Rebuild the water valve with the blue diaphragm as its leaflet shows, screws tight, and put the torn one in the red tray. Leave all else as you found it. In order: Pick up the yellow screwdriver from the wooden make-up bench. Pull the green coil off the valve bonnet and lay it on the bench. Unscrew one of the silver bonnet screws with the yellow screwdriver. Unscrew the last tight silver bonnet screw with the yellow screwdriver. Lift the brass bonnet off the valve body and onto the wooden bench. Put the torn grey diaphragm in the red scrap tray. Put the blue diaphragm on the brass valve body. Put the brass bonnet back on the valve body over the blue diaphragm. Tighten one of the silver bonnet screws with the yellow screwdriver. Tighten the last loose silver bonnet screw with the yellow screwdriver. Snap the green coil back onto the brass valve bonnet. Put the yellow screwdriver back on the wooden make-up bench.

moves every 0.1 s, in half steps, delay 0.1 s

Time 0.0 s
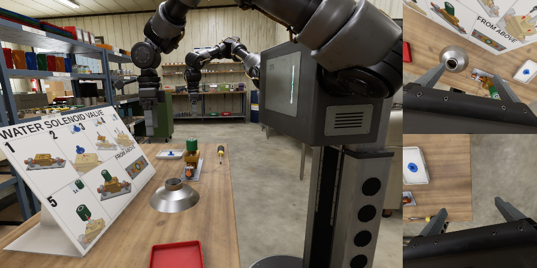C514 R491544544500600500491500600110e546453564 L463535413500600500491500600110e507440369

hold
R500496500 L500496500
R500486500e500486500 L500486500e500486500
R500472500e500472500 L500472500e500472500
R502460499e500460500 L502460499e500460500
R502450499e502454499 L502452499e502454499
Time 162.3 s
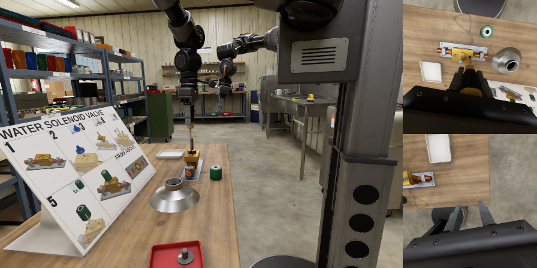C514 R523536521476597499494500600038e563447573 L490536444498600500469499405029e473430398

L500506500500614500500
L500506500500614500500
L500504500500614500500e509484507
L500504500500616500500
L502506499500616500500
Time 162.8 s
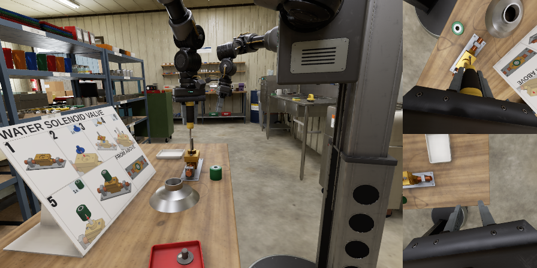C514 R523536521476597498494500600038e564448573 L490536444499600501402499480029e476425400

L502506499500616500500
L502506499499614498500e497504499
L500506500499614498500
L499506498501616497500
L501506497501614497500e493510494
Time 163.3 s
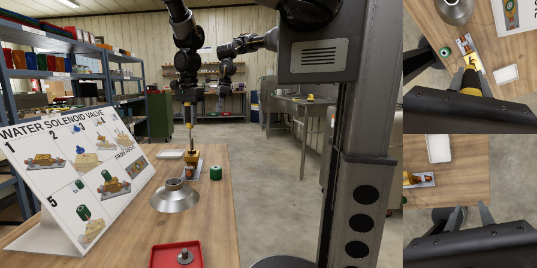C514 R522536521476597498494500600038e564447573 L491536444500600501435499576029e477423401

L502506499499616498500
L500506500499608498500
L499506498499570498500
hold
hold
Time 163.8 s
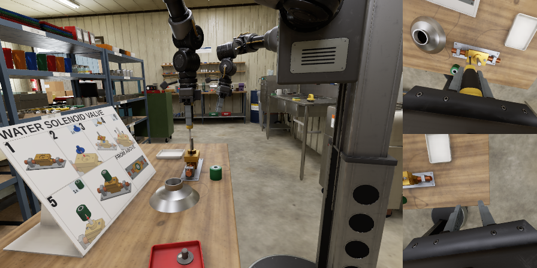C514 R523536521476597498494500600038e564447573 L491536444501600500511500599029e478422401

hold
L502490499
L502478499499494498500
L502480499499452498500
L501492502500408500500
L501500502500386500500
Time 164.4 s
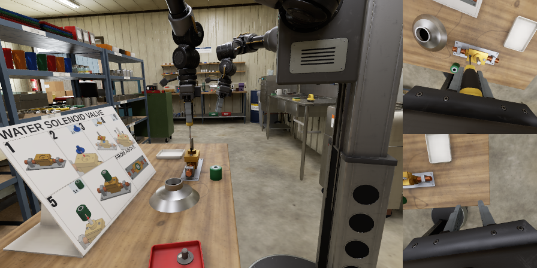C514 R522536521476597498494500600038e564447573 L491533444501600500498500600029e478420400

L498502501501384502500e490514491
L498502501501382502500
L501502502500382500500
L503500501500382500500e491518495
L500500500501384502500
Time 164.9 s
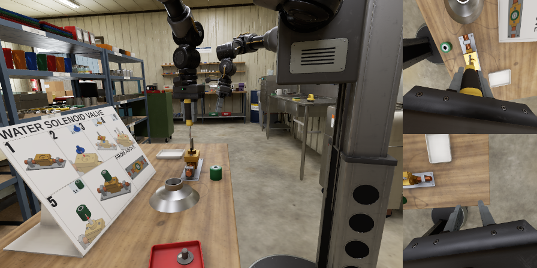C514 R522536521476597498494500600038e564447573 L491533444500600501411500545029e474425397

L498500501501384502500
L498502501500382500500e493516498
L500502500500382500500
L499500498500382500500
L499500498500382500500e494516496
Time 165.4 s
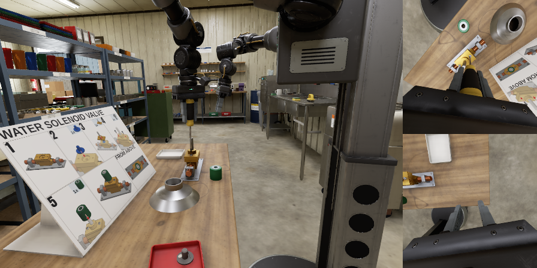C514 R522536521476597498494500600038e564447573 L490534444499600501418499443029e473430396

L499500498500384500500
L500500500500382500500
L499502498498380501500
L499500498498384501500e495516498
L500500500500384500500
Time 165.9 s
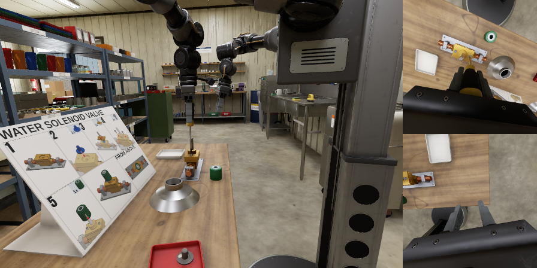C514 R522536521476597498494500600038e564447573 L490534444499600499514499401029e471435395

L502500499500382500500e497512497
L501500497500380500500
L502498499500382500500
L502498499500390500500e502492499
L502500499500432500500
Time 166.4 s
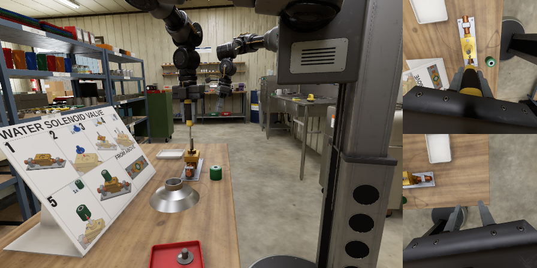C514 R522536521476597498494500600038e564448573 L490534444500600498594499467029e469440393

hold
L502498499500496500500
L500498500
hold
L500500500500500500500
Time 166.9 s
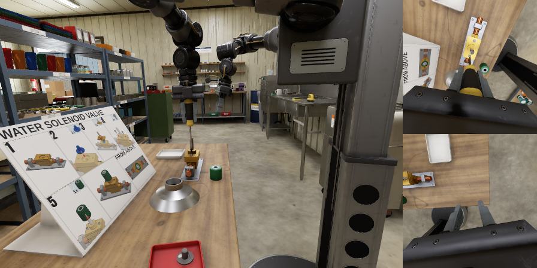C514 R522536521476597498494500600038e564448573 L490534444501600498600499497029e470438394

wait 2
L499502498500508500500
L497506499500516500500
L498512501500514500500
L500516500
L500512500500508500500
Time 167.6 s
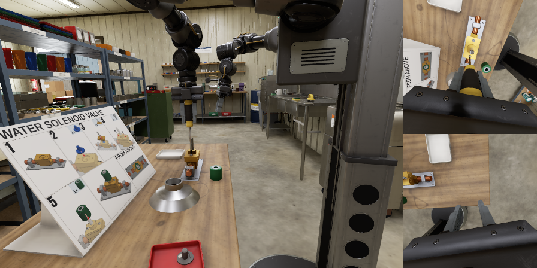C514 R522536521476597498494500600038e564448573 L490535444501600498599499489029e470439394

L500506500500522500500
L500508500500560500500e501492504
L500508500502598499500e504486505
L500506500500616500500e508480510
L500506500500620500500
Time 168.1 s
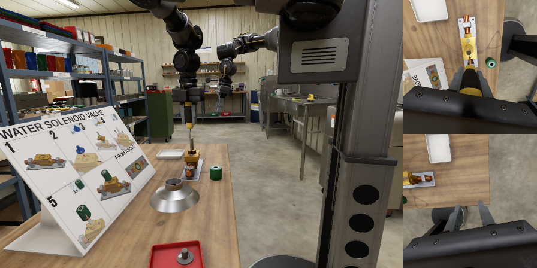C514 R523536521475597499494500600038e563447573 L490536444500600499586500450029e470437395

L498506501500620500500
L498506501500622500500e507484508
L498506501500622500500
L500508500500622500500
L500508500500620500500e507484508
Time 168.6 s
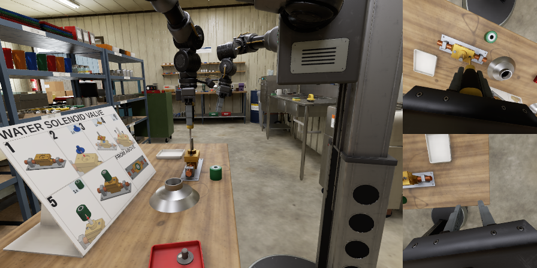C514 R523536521476597499494500600038e564448573 L490536444499600499493499400029e472432397

L497508499500622500500e510480509
L498508501500620500500e507486508
L500508500500622500500e507486508
L499508498502620499500e509484507
L499508498502620499500
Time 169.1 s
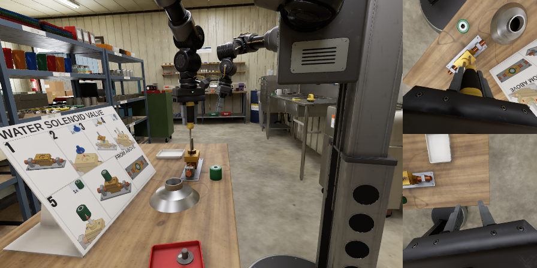C514 R523536521475597499494500600038e564447573 L490536444499600500407499462029e475427399

L499508498500620500500
L499508498500624500500
L497508499500624500500e498504501
L497508499500620500500
L497508499500618500500
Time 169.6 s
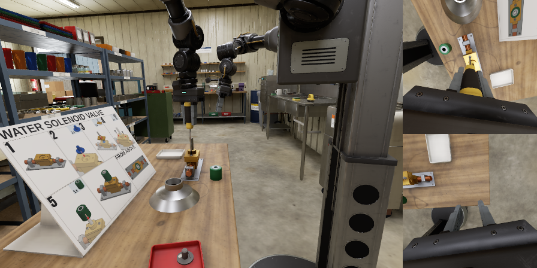C514 R523536521475597498494500600038e564447573 L490536444500600501426500567029e477424400

L497508499500612500500e496510500
L500508500500572500500
hold
hold
hold
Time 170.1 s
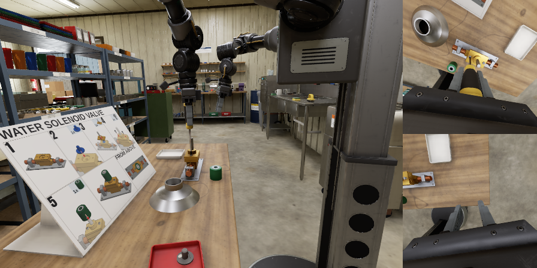C514 R523536521476597498494500600038e564447573 L490536444501600500492500600029e476424400

L497492499
L497478499502492499500
L497480499500452500500
L502492499500408500500
L500500500501388502500
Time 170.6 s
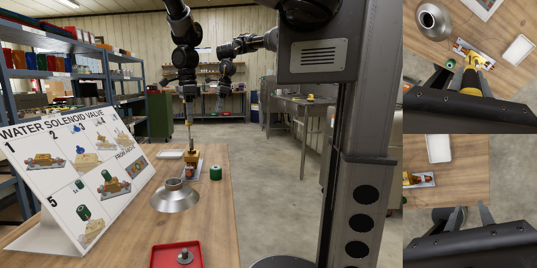C514 R522536521476597498494500600038e564447574 L490533444501600500468500595029e476422398

L501502502501384502500e491516493
L501502502500382500500
L500500500500384500500
L500500500500382500500
L500500500500382500500e496514500
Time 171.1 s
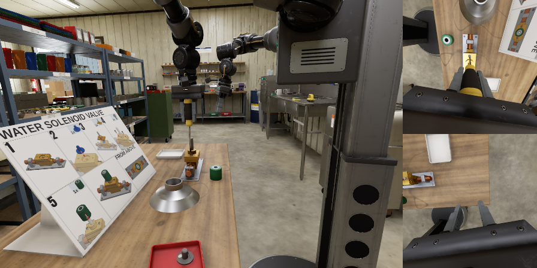C514 R522536521476597498494500600038e564447573 L490534444500600501401500517029e473427396

L500500500500382500500
L500500500500382500500
L500502500500382500500
L498502501498382501500e497514503
L500502500498382501500
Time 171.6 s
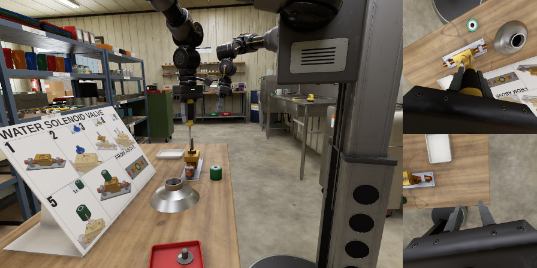C514 R522536521476597498494500600038e564447573 L490534444499600500440500420029e471433395

L500500500501382502500
L500500500501382502500
L499500498500382500500e494518496
L499500498500382500500
L499500498500382500500
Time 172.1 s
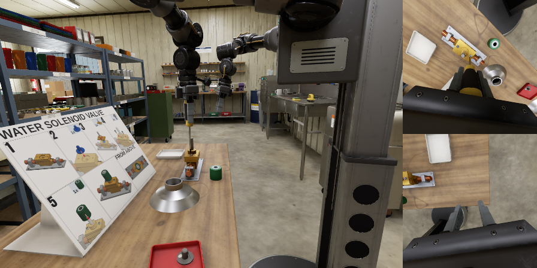C514 R522536521476597498494500600038e564447573 L490534444499600499544500410029e470437394

L502500499500384500500e496512495
L502500499500384500500e503490501
L502500499500384500500
L501498497500390500500e499504496
L499500498500430500500
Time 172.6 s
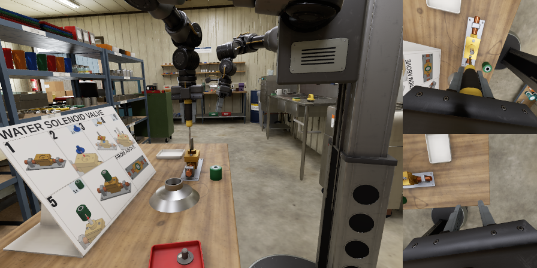C514 R522536521476597498494500600038e564447573 L490534444500600499600500496029e469439394

hold
L500500500500496500500
hold
hold
hold
hold
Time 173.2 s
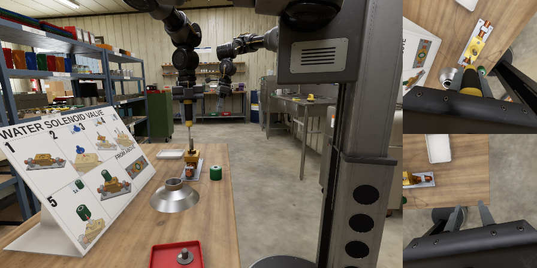C514 R522536521476597498494500600038e564447573 L490534444500600499598500518029e469440393

L502500499500506500500
L504504500500510500500
L504512500
L504516500500504500500
L502512499500508500500
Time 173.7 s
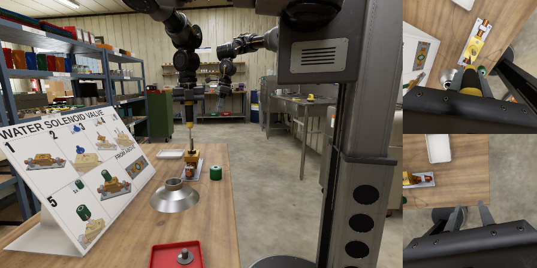C514 R522536521476597498494500600038e564447573 L490536444500600499599500513029e469441394

L500506500500522500500
L500506500501558497500
L500506500501592497500
L500506500499610498500e506486509
L501506502500616500500
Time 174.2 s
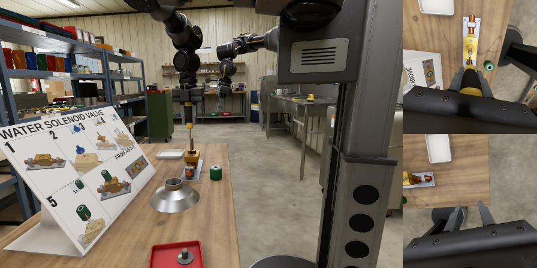C514 R522536521476597499494500600038e564448574 L490536444500600499593500463029e469440394

L500508500500614500500e508482510
L500508500500616500500
L500508500501614497500
L500508500499614498500
L500508500500616500500e507482508
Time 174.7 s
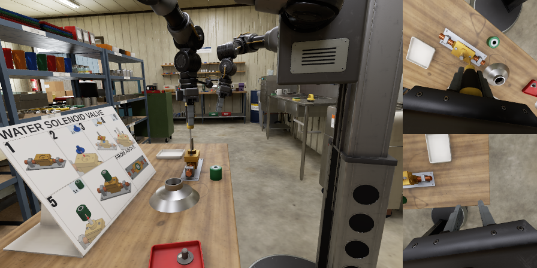C514 R523536521476597499494500600038e564448573 L490536444499600499515499401029e471435396

L500506500502616499500
L500506500501616497500
L500506500499616498500
L501506502500616500500e507484508
L502506499502616499500
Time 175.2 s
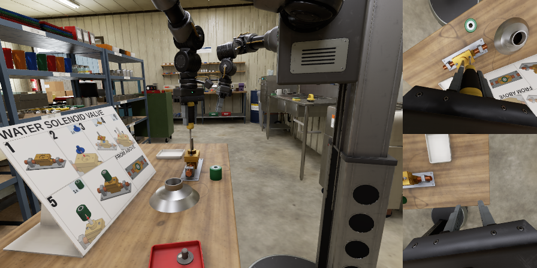C514 R522536521476597499494500600038e564448573 L490536444499600500420499439029e473430398

L502506499502614499500
L500506500501614497500e510486509
L500506500499616498500
L500506500499616498500
L502506499500616500500
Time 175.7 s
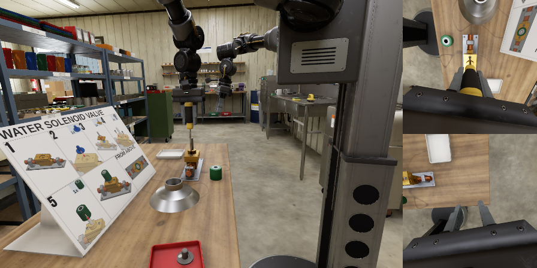C514 R522536521476597499494500600038e564448573 L491536444500600500408499539029e476425400

L502506499502614499500
L500506500501614497500e497504499
L500506500499614498500
L500506500499616498500
L499506498501608497500
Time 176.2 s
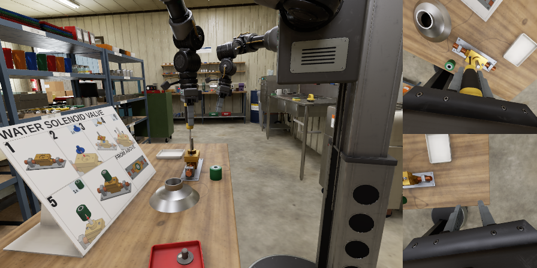C514 R522536521476597499494500600038e564447573 L491536444500600500488500599029e477423401

L502506499499568498500
L502506499500526500500
hold
hold
L500492500
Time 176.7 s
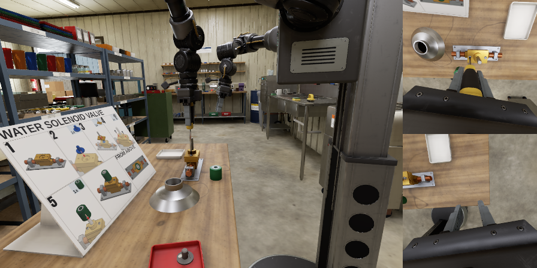C514 R523536521476597498494500600038e564447574 L491536444500600500529500596029e479421402

L500480500501492497500
L500480500499452498500
L502492499500408500500
L501500502500388500500e490514491
L501502502500384500500
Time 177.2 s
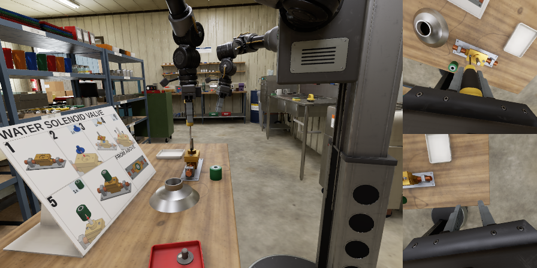C514 R522536521476597498494500600038e564447573 L491534444501600500484500599029e478421400

L501500502500382500500
L500500500501382502500
L500500500501384502500e491514495
L500502500500382500500
L500502500500382500500
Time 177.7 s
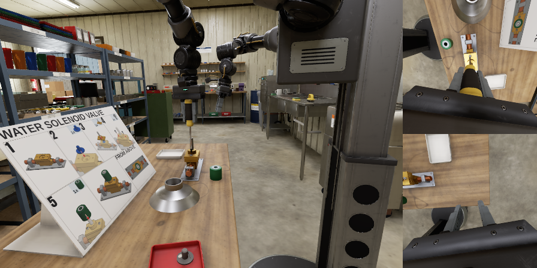C514 R522536521476597498494500600038e564447573 L491534444500600501405499532029e475425398

L498500501500384500500e494516496
L500500500500382500500
L500500500500382500500
L500500500501382502500e492518497
L500502500500384500500
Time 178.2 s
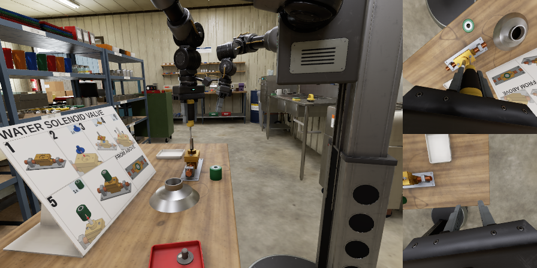C514 R522536521476597498494500600038e564448573 L490534444499600500428500430029e472430396

L500502500500384500500e496514500
L500500500500384500500
L499500498498382501500
L499500498500380500500
L499500498500382500500e497516497
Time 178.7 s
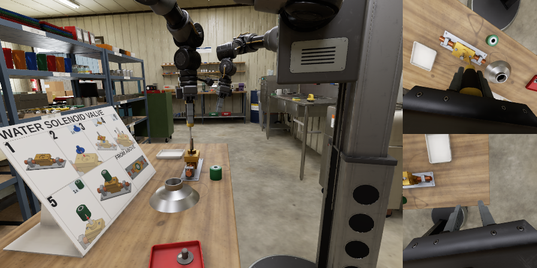C514 R522536521476597498494500600038e564447574 L490534444499600499529499404029e471435395

L499500498500384500500
L502500499500382500500
L502500499500390500500
L502500499500432500500
L500500500500474500500
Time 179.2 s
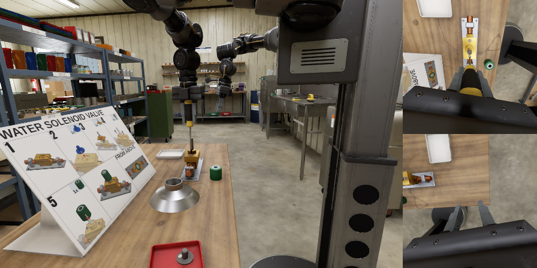C514 R522536521476597498494500600038e564448573 L490535444500600499597500475029e469441394

hold
hold
L502498499
hold
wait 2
L499502498500506500500
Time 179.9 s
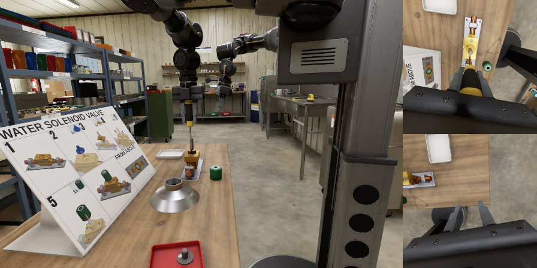C514 R522536521476597498494500600038e564448573 L490534444500600499598500479029e469441393

L499504496500512500500
L499510496e501500502
L499516498500504500500
L500510500500508500500
L502506499500522500500
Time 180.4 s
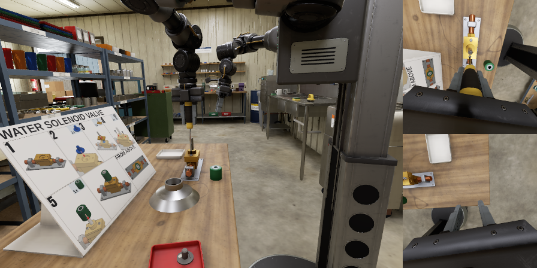C514 R522536521476597498494500600038e564447573 L490536443500600499597500474029e469442393

L502506499500560500500
L500506500499598498500
L500506500499616498500e505484507
L500506500500620500500
L502506499500622500500
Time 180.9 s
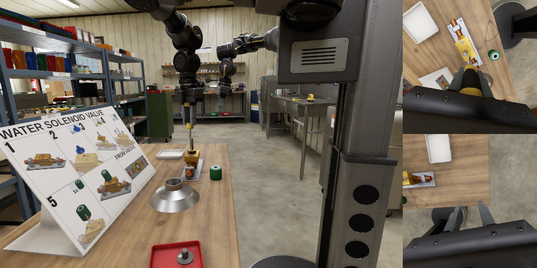C514 R522536521476597498494500600038e563447574 L490536444499600499562500422029e470439394

L500506500499620498500e508484510
L500506500499622498500
L502506499500620500500
L502506499500620500500
L502506499500622500500e511482511
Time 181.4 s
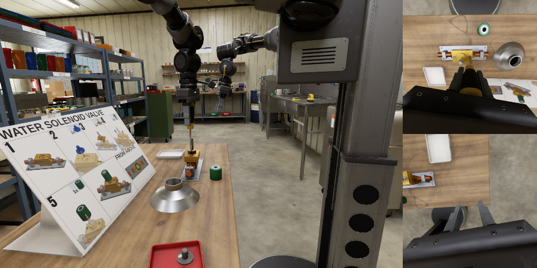C514 R523536521476597498494500600038e563447573 L490536444499600500457500410029e471434396

L501506497499620498500
L501506497500622500500
L502506499498620501500
L502506499497620499500e510484513
L499506498499622498500
